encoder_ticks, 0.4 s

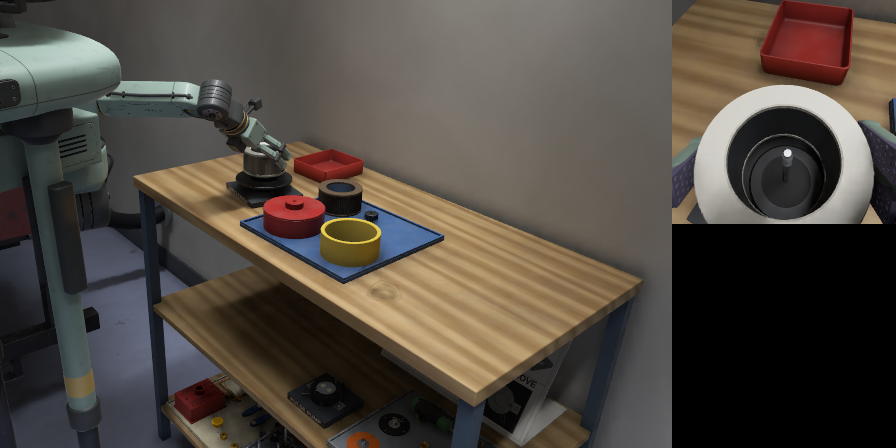R joints -66 102 77 126 -64 -73 112, 778 5 98, 73 1 -68, 0 -100 0, 103. Torso joints 617. Base. Camera -409 -930 607, 78 47 -41, 54 -84 5
1301,3207,2927,3482,1316,1221,3321,103,617,0,0,2048

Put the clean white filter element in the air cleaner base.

1301,3203,2933,3491,1324,1220,3313,97,617,0,0,2048
